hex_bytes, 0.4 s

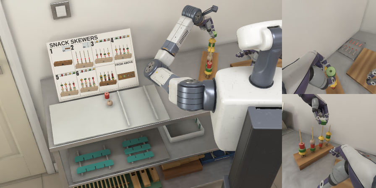R 497 1108 1365, -48 88 -2, -30 -14 94, 96, tips 15 -12 123, 21 106 124, 4 106 125, -13 107 122, -28 104 102. L 353 1022 1501, 49 86 -10, -21 0 -98, 15, tips 15 -26 125, 15 -67 125, 6 -45 65, -11 -42 58, -22 -41 52. Base. Camera 1261, -1 69 72, 100 1 0

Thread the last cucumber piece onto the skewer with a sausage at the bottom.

8008008008008008000008008008008008008008008008008008008008008008007B880D87C800800800FFE800800800800800800800800800800800800800800800800800800
